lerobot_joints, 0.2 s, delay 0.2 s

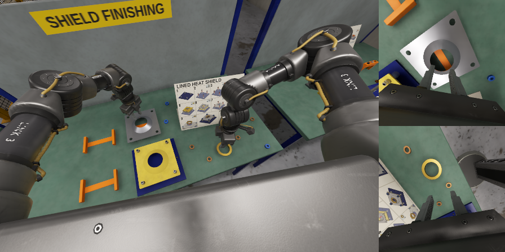R joints 91 29 -119 131 -67 -17 108, 365 -212 193, 0 0 -100, -98 18 0, 42. L joints 82 9 -121 45 -60 16 7, 647 214 123, 0 0 -100, 81 -59 0, 35. Torso joints 941. Base. Head -10 58. Camera 118 -12 772, 52 -9 -85, -17 -98 0
{"right_j1.pos": 91.3, "right_j2.pos": 29.4, "right_j3.pos": -118.5, "right_j4.pos": 131.1, "right_j5.pos": -67.5, "right_j6.pos": -17.1, "right_j7.pos": 108.2, "right_grip.pos": 38, "left_j1.pos": 81.9, "left_j2.pos": 8.8, "left_j3.pos": -120.9, "left_j4.pos": 45.1, "left_j5.pos": -60.4, "left_j6.pos": 16.0, "left_j7.pos": 6.9, "left_grip.pos": 32, "t1.pos": 941.0, "forward.pos": 0.0, "left.pos": 0.0, "turn_left.pos": 0.0, "pan.pos": -10.0, "tilt.pos": 58.0}

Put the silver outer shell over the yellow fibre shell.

{"right_j1.pos": 91.3, "right_j2.pos": 29.4, "right_j3.pos": -118.5, "right_j4.pos": 131.1, "right_j5.pos": -67.5, "right_j6.pos": -17.0, "right_j7.pos": 108.1, "right_grip.pos": 38, "left_j1.pos": 79.8, "left_j2.pos": 7.5, "left_j3.pos": -121.9, "left_j4.pos": 41.9, "left_j5.pos": -59.0, "left_j6.pos": 16.6, "left_j7.pos": 6.0, "left_grip.pos": 32, "t1.pos": 940.9, "forward.pos": 0.0, "left.pos": 0.0, "turn_left.pos": 0.0, "pan.pos": -9.9, "tilt.pos": 58.0}
